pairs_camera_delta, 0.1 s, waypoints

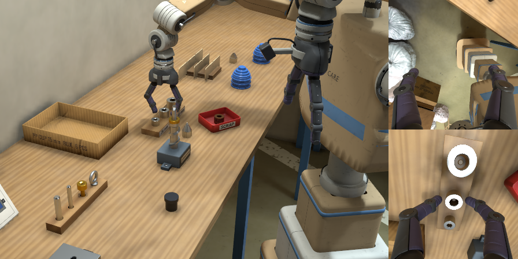R -97 -61 1566, -3 87 49, 96 15 -22, 43, tips 0 -29 146, 0 30 147. L 192 -25 893, -3 87 49, -15 -49 86, 126, tips 0 75 146, 0 -74 147. Base. Camera 753, 3 -87 -49

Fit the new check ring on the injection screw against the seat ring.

R: position x=+0 y=+0 z=+0 rotation rx=+0.3 ry=+0.0 rz=-0.1 grip=-14 thumb thumb_x=+0 thumb_y=+7 thumb_z=+0 index index_x=+0 index_y=-7 index_z=+0 | L: position x=+0 y=+0 z=+0 | base forward=+0 left=+0 turn_left=+0.0
